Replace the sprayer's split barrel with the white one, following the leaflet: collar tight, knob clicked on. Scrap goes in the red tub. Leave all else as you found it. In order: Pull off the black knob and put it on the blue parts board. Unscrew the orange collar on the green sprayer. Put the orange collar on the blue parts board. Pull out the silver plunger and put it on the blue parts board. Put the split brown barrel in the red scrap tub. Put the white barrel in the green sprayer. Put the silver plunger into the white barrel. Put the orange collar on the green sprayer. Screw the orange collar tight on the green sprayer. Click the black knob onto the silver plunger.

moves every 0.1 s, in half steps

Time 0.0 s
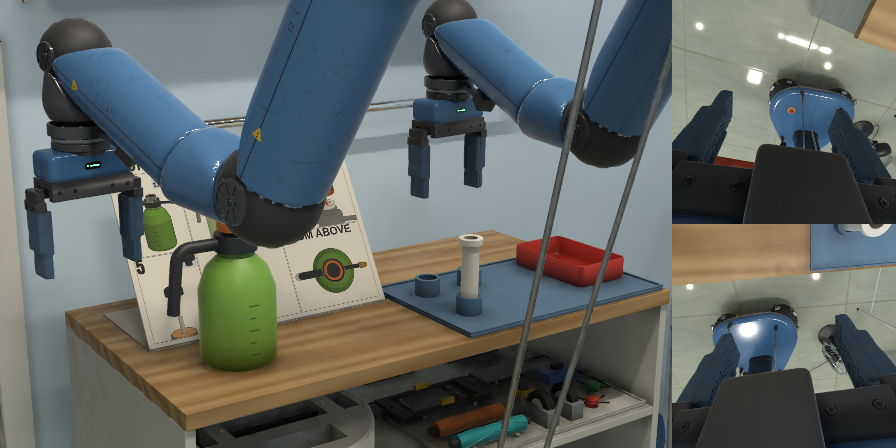C515 R537591622500600500578500563094e576557557 L430592533499600499578501562094e484558480

hold
B502498500
B506494500
B512489500
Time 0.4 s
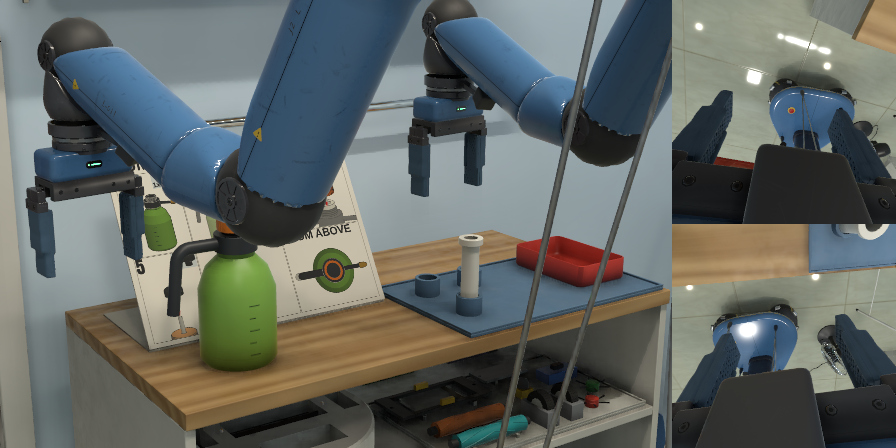C515 R537591624500600500578500563094e576557558 L430591535499600500578500562094e485558482

B517483500
B522478500
B526474500
B529472500
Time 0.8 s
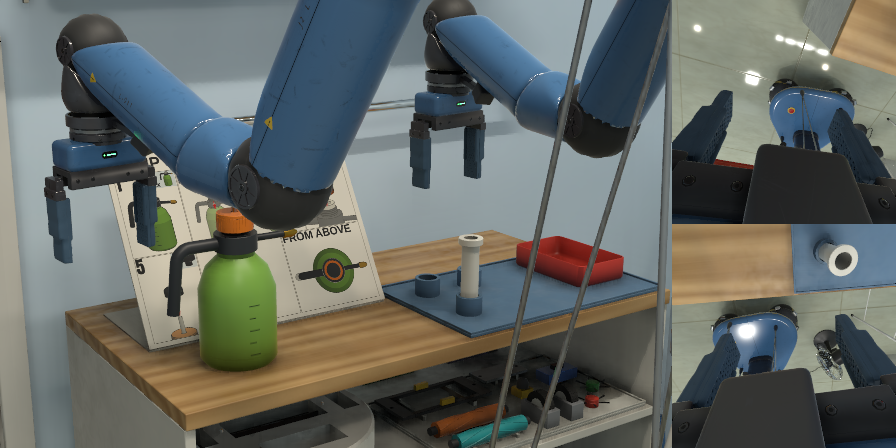C515 R538591639500600500578500563094e577557571 L432592550499600500578501562094e486558495

B530470500
B530470500
B529472500
B527474500
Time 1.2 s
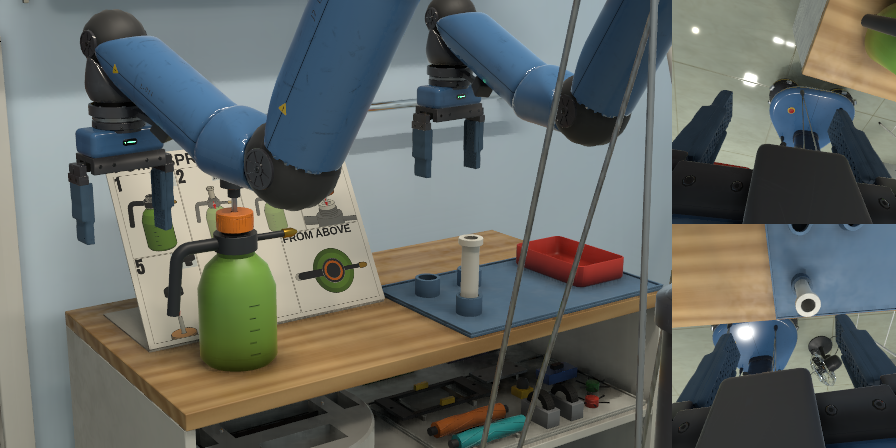C515 R540592658500600500578500563094e579557590 L434592568499600499578501562094e488558513

B524477500
B520481500
B514486500
B508491500
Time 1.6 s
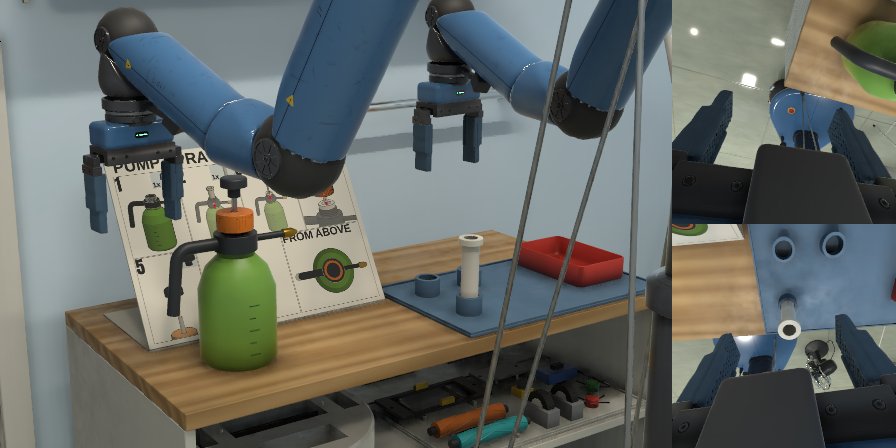C515 R541592669500600500578500563094e580557602 L435592580499600499578501562094e489558526

hold
hold
hold
hold
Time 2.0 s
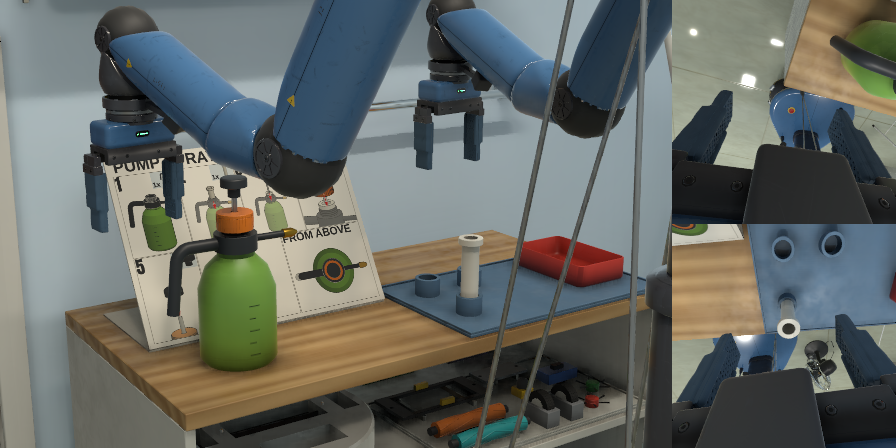C515 R541591668500600500578500563094e581557603 L435591579499600500578501562094e489558527

hold
hold
hold
hold
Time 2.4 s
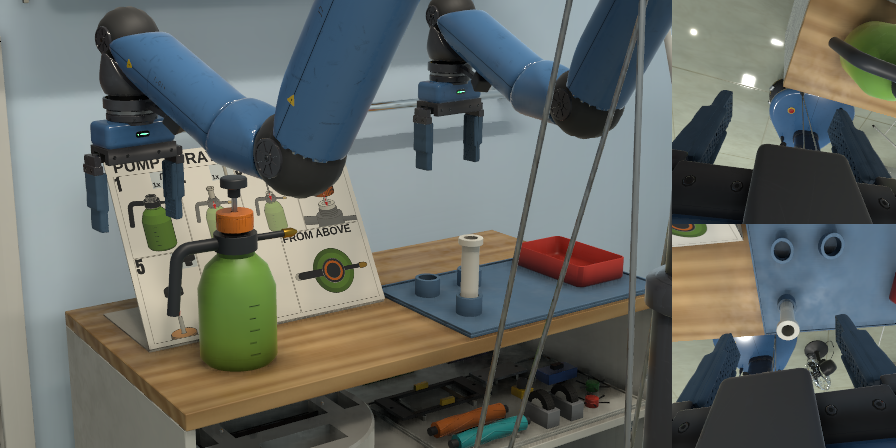C515 R542592669500600500578500563094e581557603 L435592580499600499578501562094e489558527

hold
R489490492508498507476 L502500499511506508460
R473484484515496513500 L507502505523514516460
R448484465514490511500 L514504515537534522460
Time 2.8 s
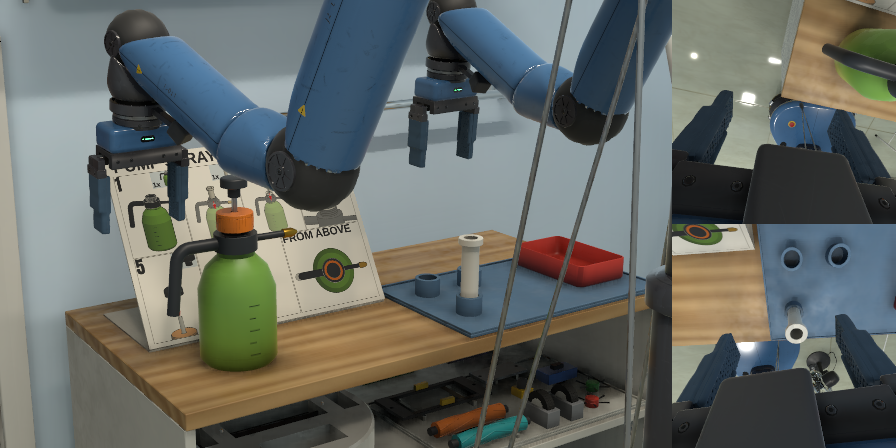C515 R537589666494600507576500565094e581558600 L436592581492599512583500556086e493560523

R423482446511484508500 L520504528551552529500
R405482432505480506500 L524502537562562528460
R398482427504480505500 L529500542569564520472
R397484425502478504500 L531498543574564511500
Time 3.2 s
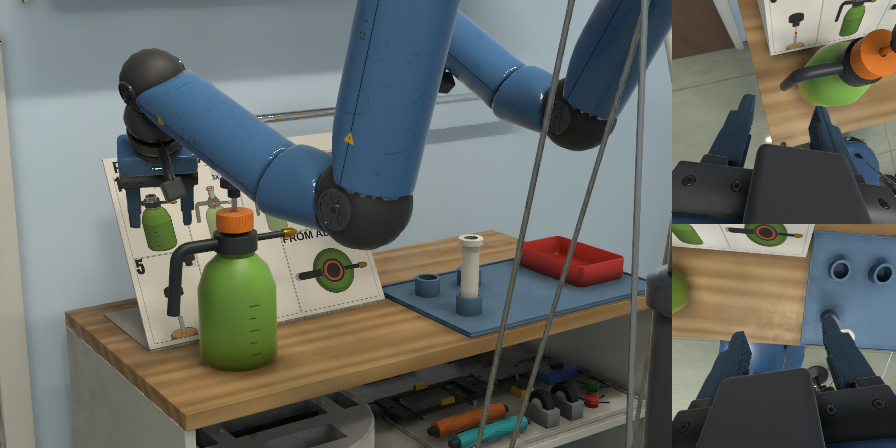C515 R516586651489599511566499575070e576559594 L442592589494580560599499511054e505567508

R397486425499478503500 L533498542577564503500
R397486425500478500500 L536496538577562494500
R397482428501480502500 L536494534575560486500
R397482428503480505500 L532490525567554481500
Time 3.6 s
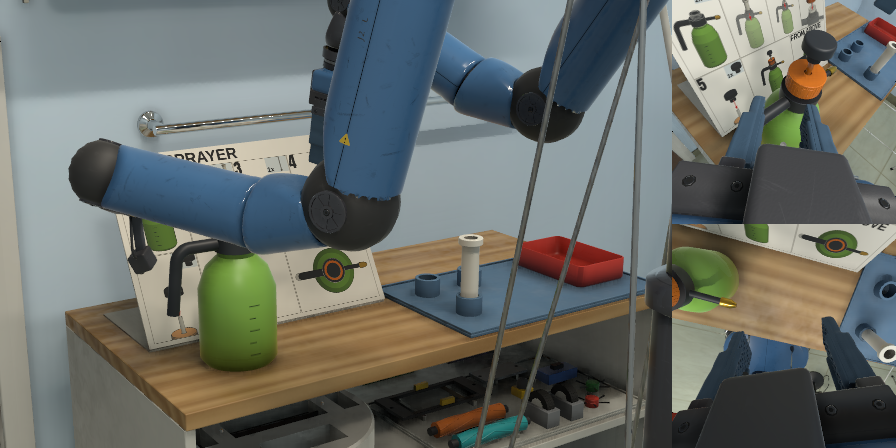C515 R493582635486599509553499585070e565556591 L450592597533535588594500465036e502566506

R397482428504478509500 L526490517554546479500
R397482425503478512500 L518490509536534483500
R401482428503480512500 L512492506522520490500
R414484437503482510500 L508496503510510493500
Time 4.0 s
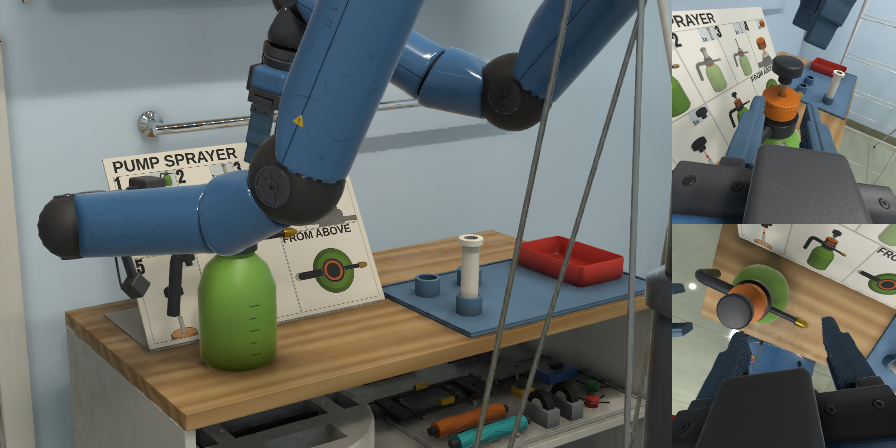C515 R471579619478597510539500592070e554551586 L453590599554509584584500446036e489562513

R429486450502486508500
R450490466503490505500
R470494479502494504500
R487498491499496503500
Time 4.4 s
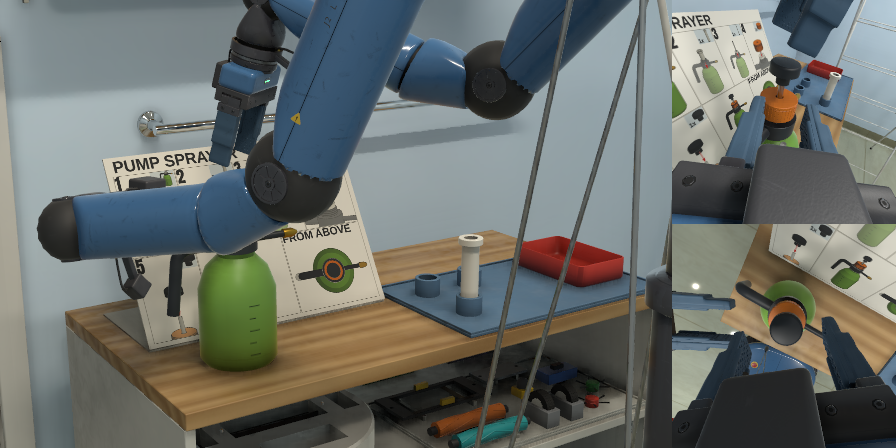C515 R461577613474596509533499595070e548547583 L453590599555508583584500445036e488561514

hold
hold
hold
hold
hold
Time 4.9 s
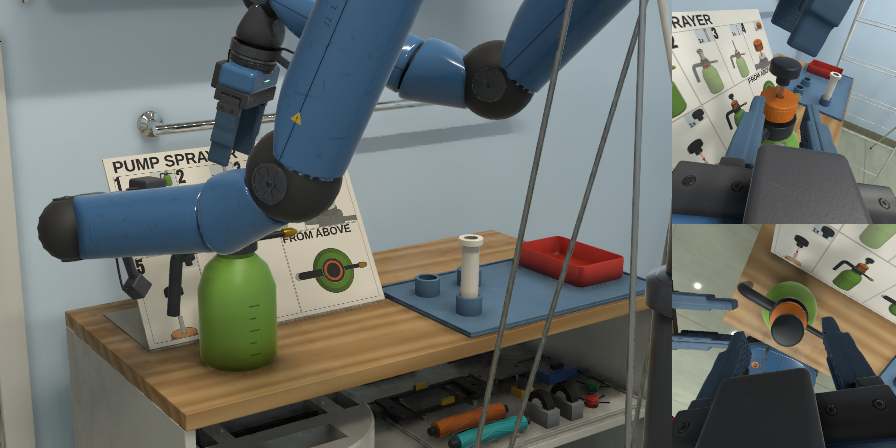C515 R461577613474596509532500595070e548547583 L453590599555508583584500445036e488561514

R500512500500500500486 L507502510500500500496
R503526501 L513502523
R504538503 L514502524
R504544503 L512502521500500500506
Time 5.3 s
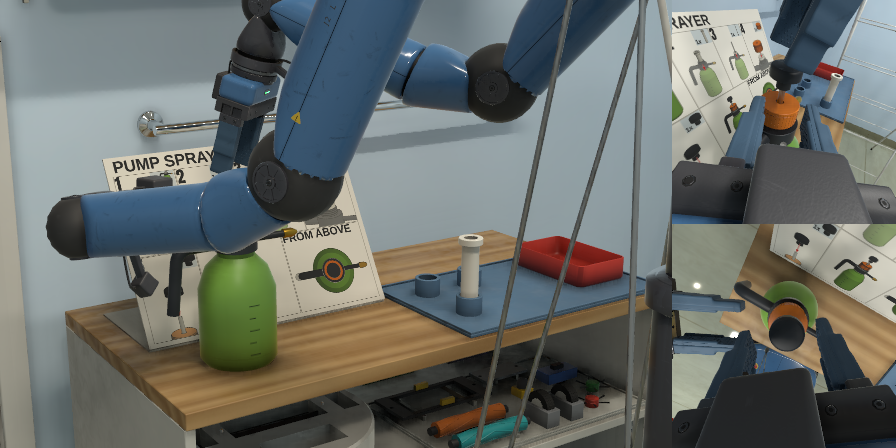C515 R461582613474596509532500595056e549548583 L455591602555508583584500445036e488561515

R503538501
R500526500 L502500504
R499512498
hold
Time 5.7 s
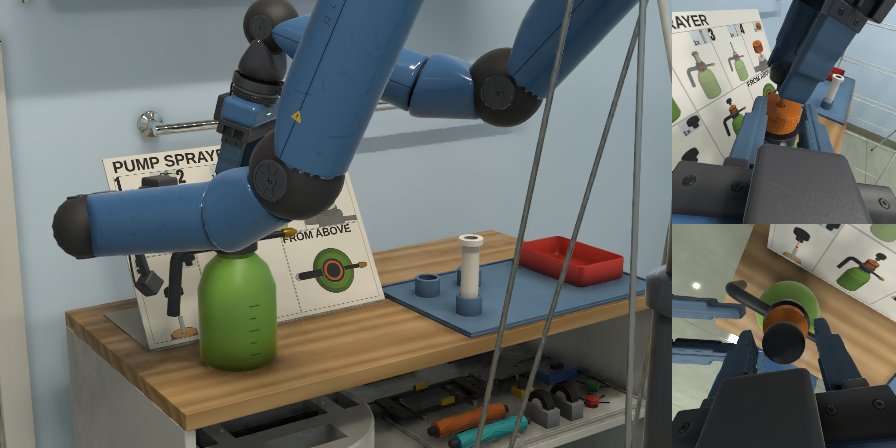C515 R461588613474596509532500595056e551549583 L456591604555508583584500445032e489561516

hold
hold
hold
hold
R500500500500502500460
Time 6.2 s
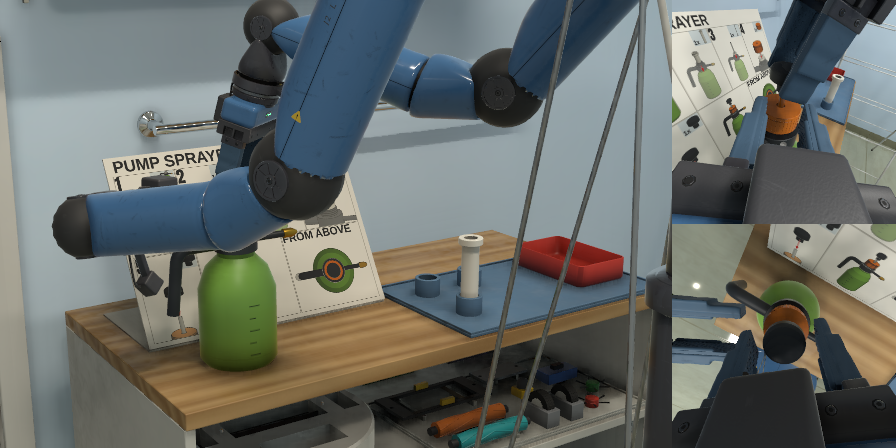C515 R461588613474596509532500595056e551549582 L456591604555508583584500445032e489561516

R500500500500502500460
R500498500500500500460
hold
R502498499500500500460
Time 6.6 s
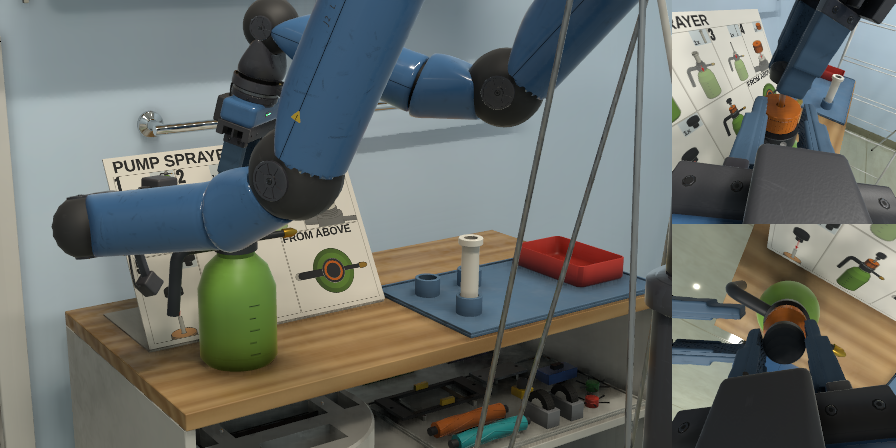C515 R461588613474596509533500594037e551549583 L456591604555508583584500445032e489561516

R502500499500500500461
hold
hold
R500494500
R498486501
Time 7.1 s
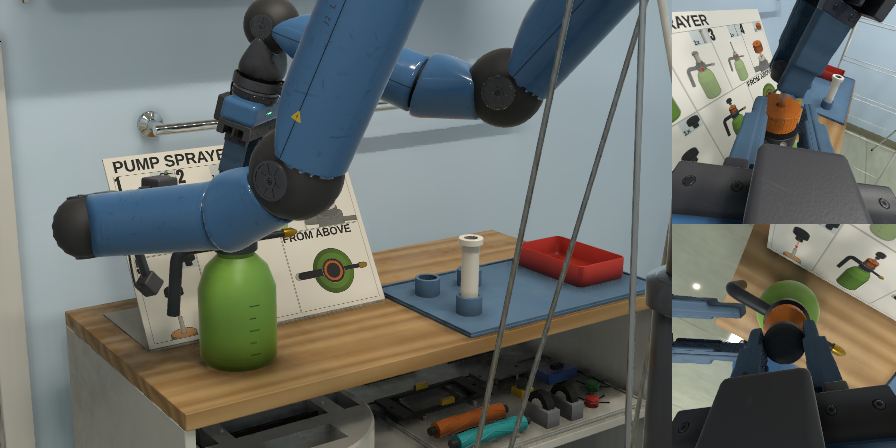C515 R461587613474596509533500594036e551549582 L456591604555508583584500445032e489561516

R498480501 L505500506
R499480503 L513500518
R499486503 L522502532
L528504544
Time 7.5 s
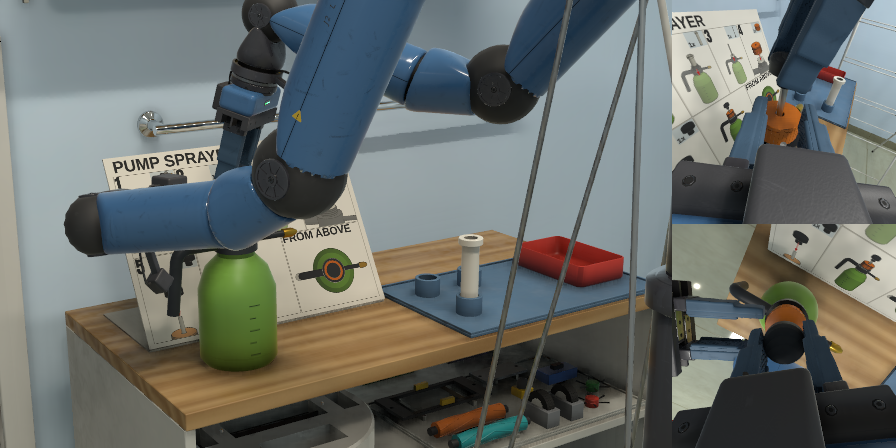C515 R461584613474596509533500595036e550548583 L460591609555508583584500445032e489561517

L527504542
R500498500 L520502533
L511502519
hold
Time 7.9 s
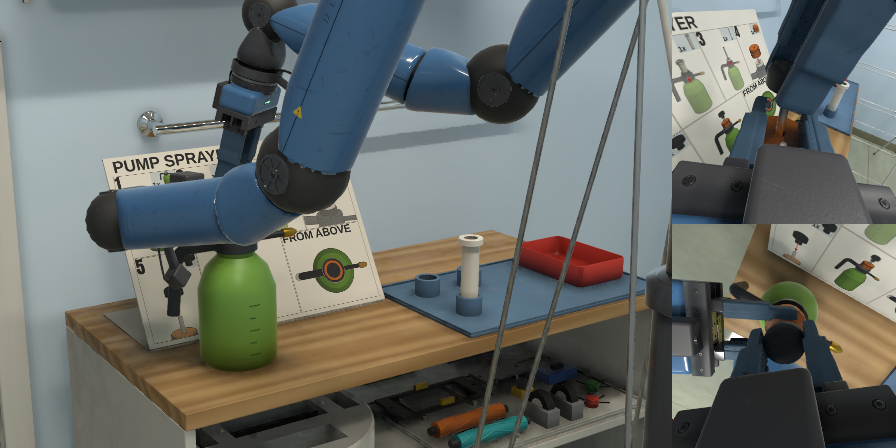C515 R461584614474596509533500594036e549548583 L463592615555508583584500445032e490560520

hold
hold
hold
L502498499501500502468
hold
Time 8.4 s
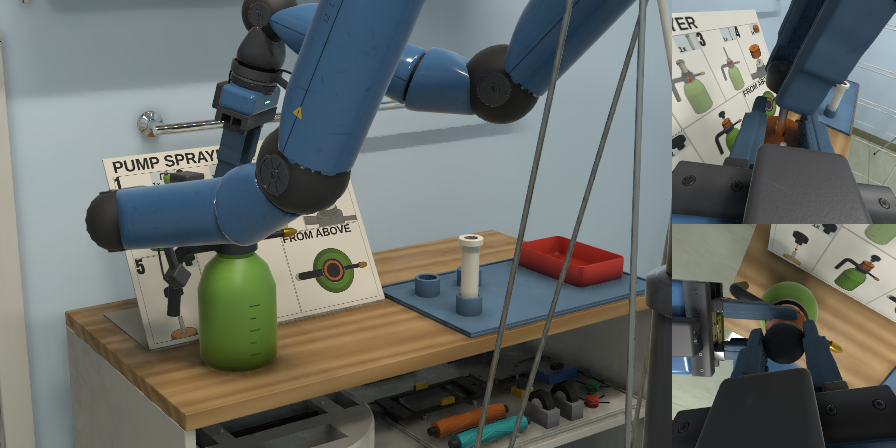C515 R461584613474596509533500594036e549548583 L463592615555508583584500445032e490561520

L500500500
hold
hold
hold
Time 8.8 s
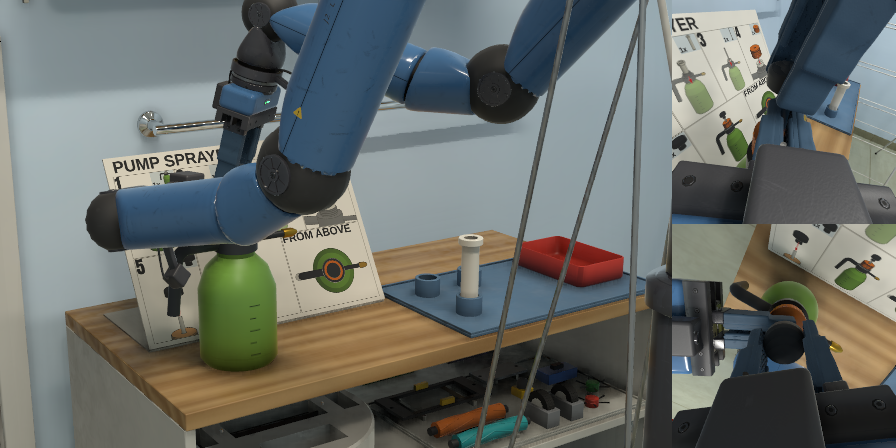C515 R461584613474596509533500595036e549548583 L463592615555508583584501445007e490560520

hold
hold
R500490500 L502500499500500500500
R500476500
R500464500 L502502499
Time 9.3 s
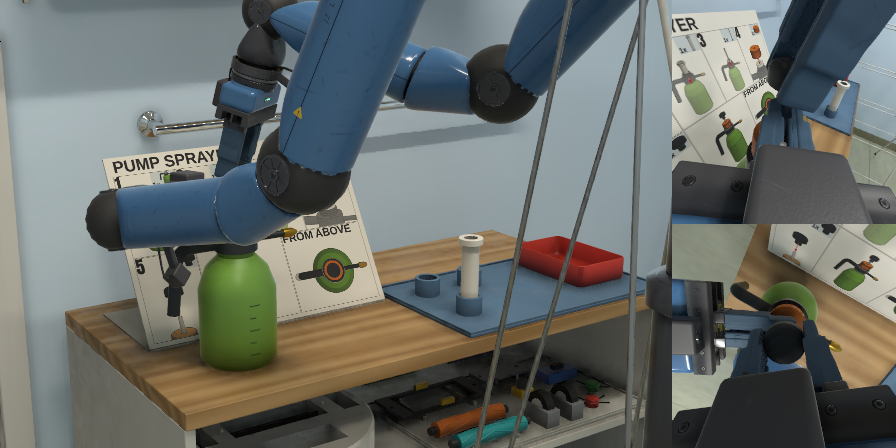C515 R461582613474596509533500594036e549548583 L463592615554508583584500445007e490561520

R500466500
R501478502
hold
hold
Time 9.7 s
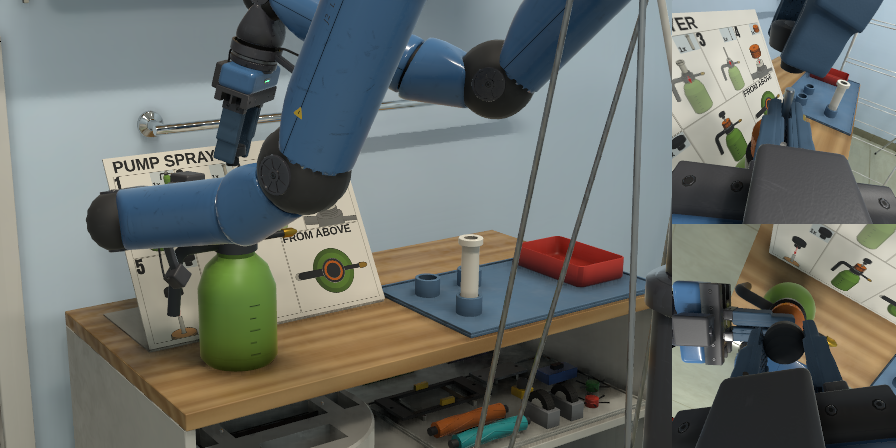C515 R461577614474596509533500594036e548547584 L463592615555508583584500445007e490561520

hold
R512498503500502500500 L500498500500500500537
R529496510500504500500
R560506522500508500500
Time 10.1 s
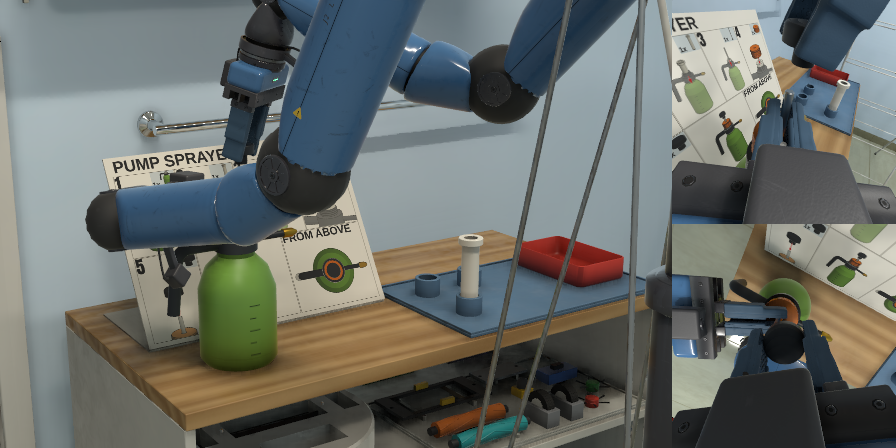C515 R465577615474596510535500594036e550548584 L463592615555508583584500445016e490561520

R586520536500514500500
R603528544500516500500
R609530547500518500500
R609532547502518499500
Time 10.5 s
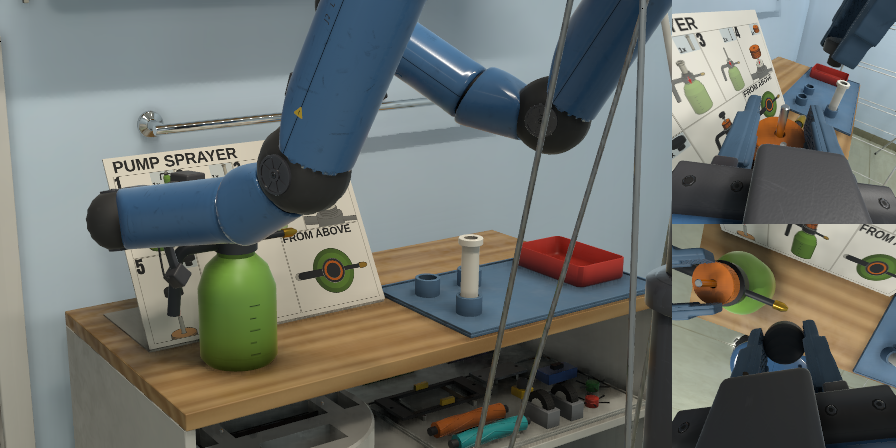C515 R488583625475596513546500589036e565558584 L463592615555508583584500445044e490561520

R607534548501518497500 L499500498
R607534548499518498500 L493500490
R607532548500518500500 L485498478
R610532549502518499500 L477496462
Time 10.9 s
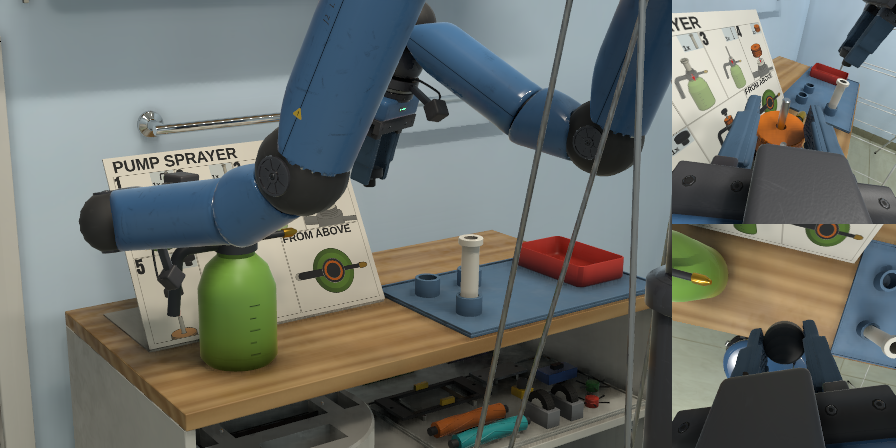C515 R512590636477596516558500582036e582564581 L461592612555508583584500445044e490561519

R610532549501518497500 L467498449496500502500
R609532547499518498500 L454510445485502511500
R607532548500518500500 L443528450471506523500
R607536548502518499500 L434548459456510534500
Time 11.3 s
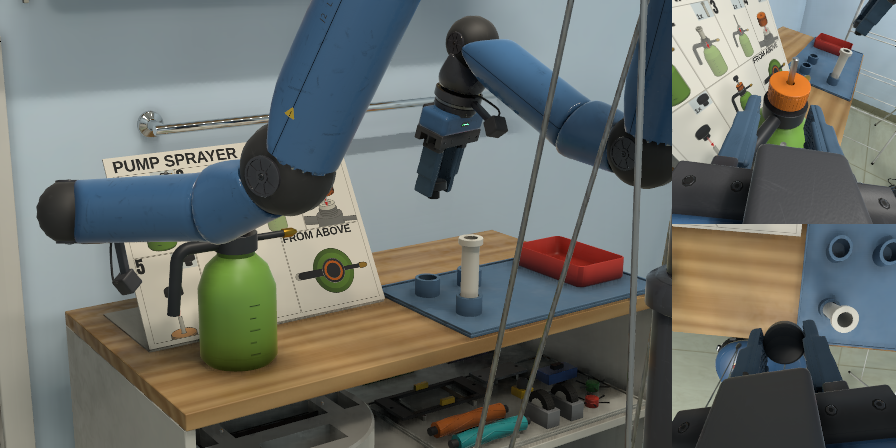C515 R536597646479596519568501573036e594567576 L450596601555528579582502443044e486560516

R607538548502518499500 L431560467447512541500
R605544547502518499500 L439556474450510539500
R601550545501518497500 L452542479459510535500
R599560544501516497500 L468528484472508525500
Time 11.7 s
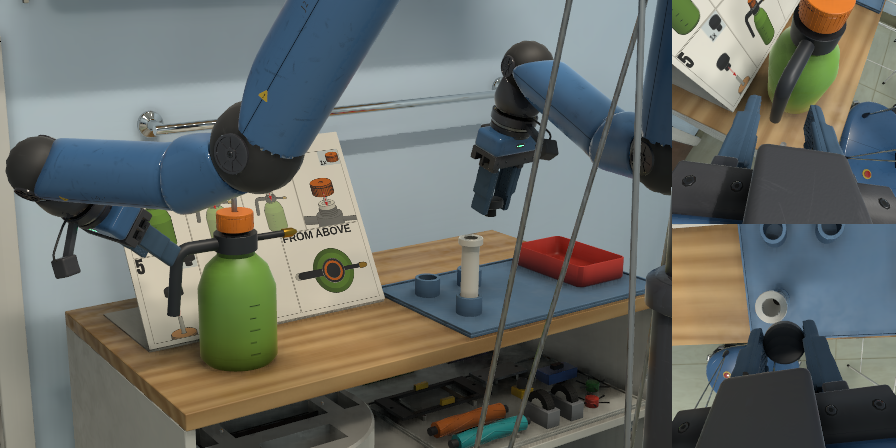C515 R559608656482596521577500563036e600568572 L438607595547565559576504436044e478555520

R591570538500516500500 L480516492483504515500
R580582533502514499500 L489508496
R564594527502510499500 L496502497497500504500
R542602518501506497500
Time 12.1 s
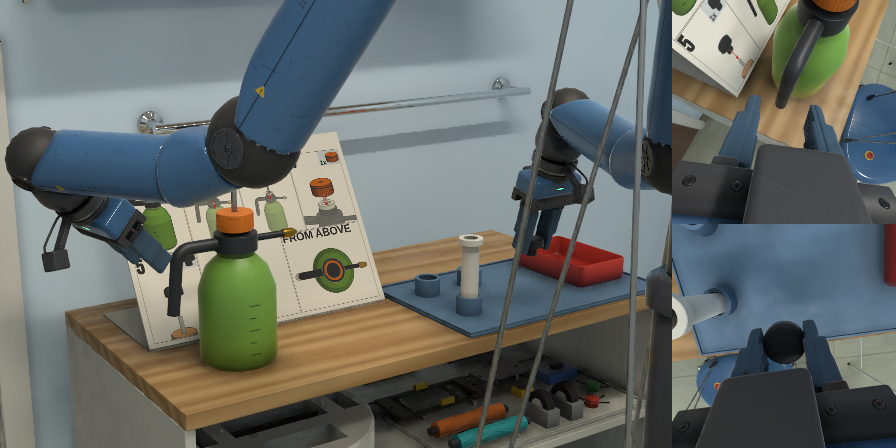C515 R575627662484596523583501556036e602568571 L436608594544571555576504435044e477554522

R522602509501504497500
R509586505 L501500502
R501566502
R498544501
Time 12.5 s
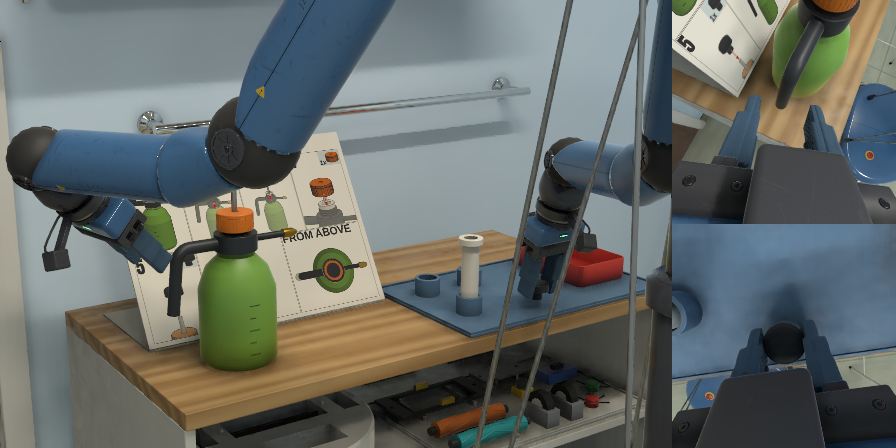C515 R577644663485596523584500555036e602568573 L436608595544571555576504435044e478554522

R499528498
R500512500
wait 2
R500500500
R500500500500500500534
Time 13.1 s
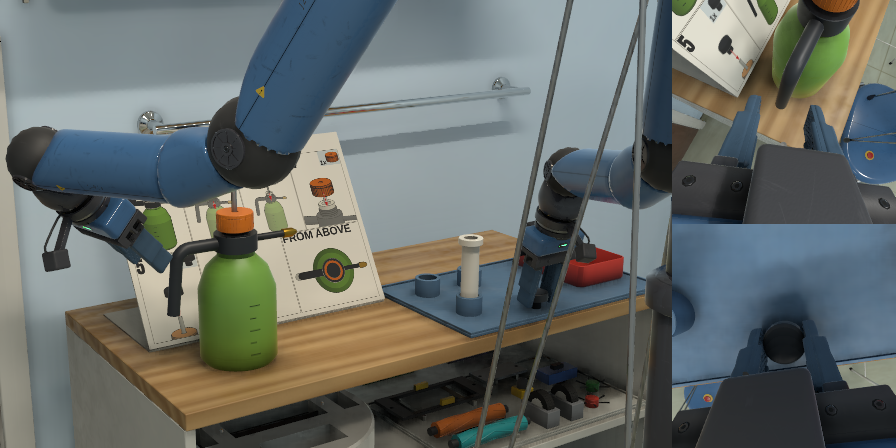C515 R577647663485596523583499555036e602568574 L436608594544571555576504435044e478554522

L506508504
L514520511
L522532523
L527540529
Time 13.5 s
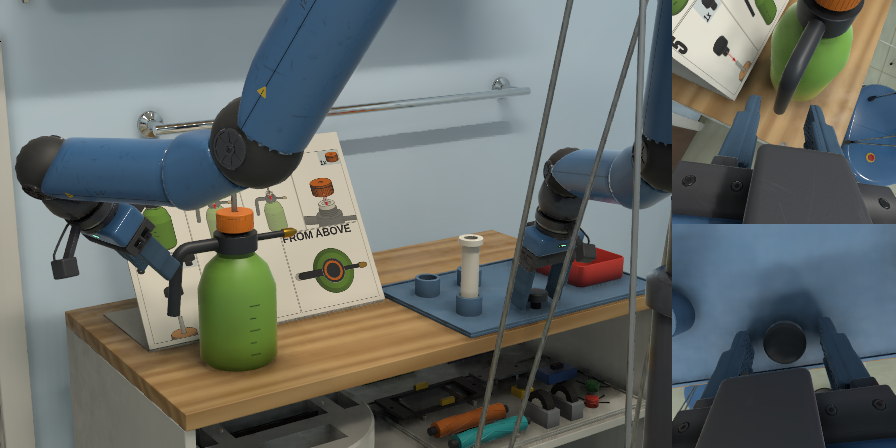C515 R577647663485596523583499555071e602568574 L439613597544571555576504435044e478554523

L527540529
L522536527
L516524519
L510514511
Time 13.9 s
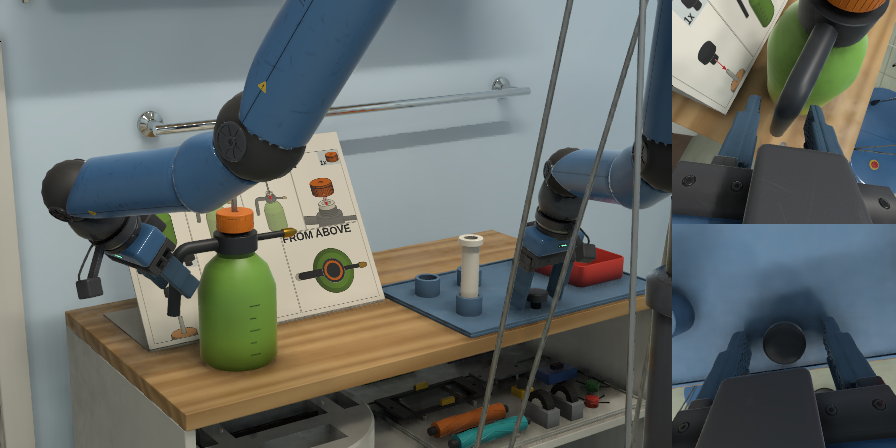C515 R577647663485596523583499555070e602568574 L444620603544571555575504435044e479553526

hold
hold
L500498500
hold
hold
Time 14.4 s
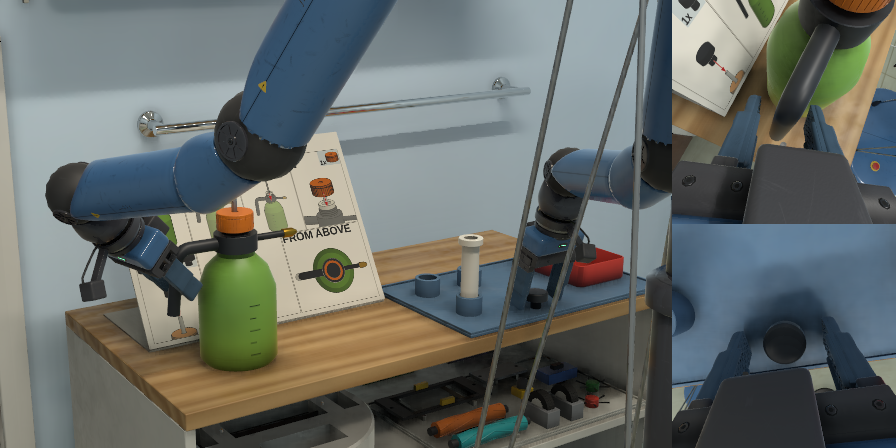C515 R577647663485596523583499555070e602568574 L444621603544571555576504435044e479553527

hold
R500478500 L500500500500500500460
R500452500 L500500500500500500460
R494420496499504503500 L500498500500500500460
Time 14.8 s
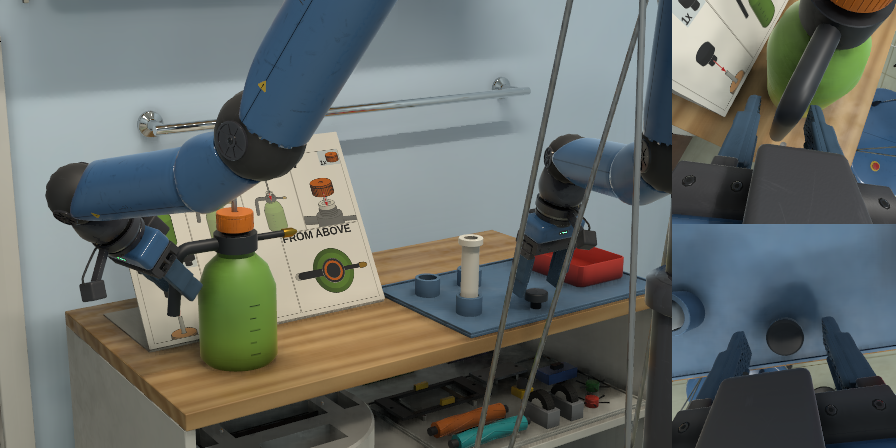C515 R577640663485596523584500555070e602568573 L444621604544571555576504435042e479553527

R487396491497508504500
R471386485495516503500 L499498498500500500466
R452390479491524504500
R433402470488534508500 L500500500
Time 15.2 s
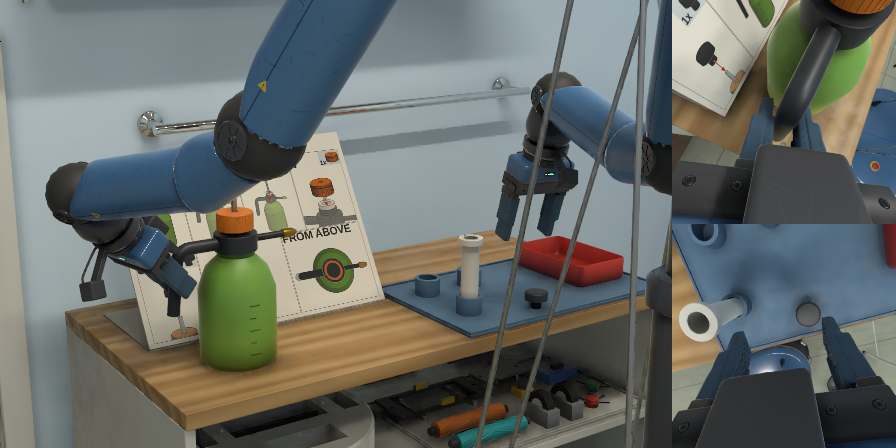C515 R569615659485597522591505542070e602568571 L444621603544571555576504435021e479553527

R418414464486542509500
R407428458484550508500
R397440456482554509500
R389452453482558509500
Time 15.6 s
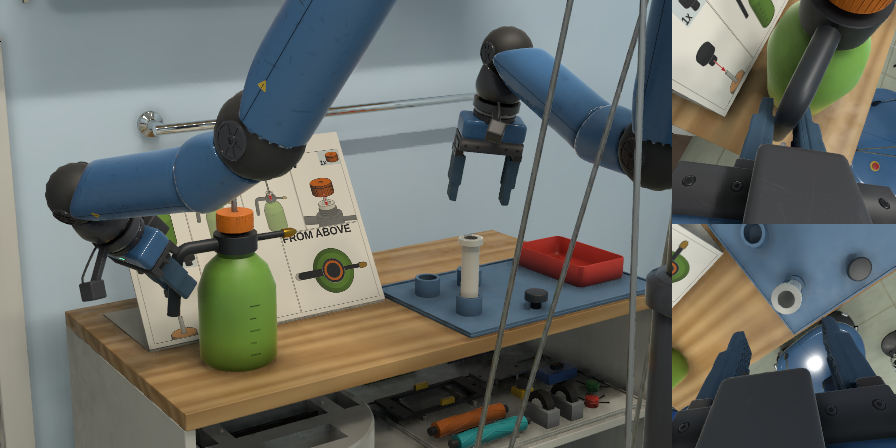C515 R551602652486598517599512509070e598568575 L444621603544571555576504435021e479553527

R385462451483560506500
R385472449483560506500
R385478449483562506500
R383482450484564503500
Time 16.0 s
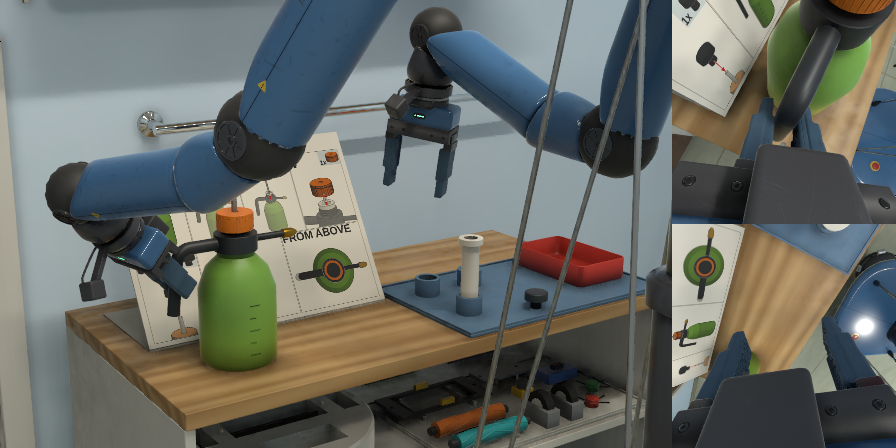C515 R523595640489599510589514457070e586565582 L444621603544571555576504435021e479553527

R383484450485562501500
R382484448487562500500
R382482448487564500500
R382482448488564499500
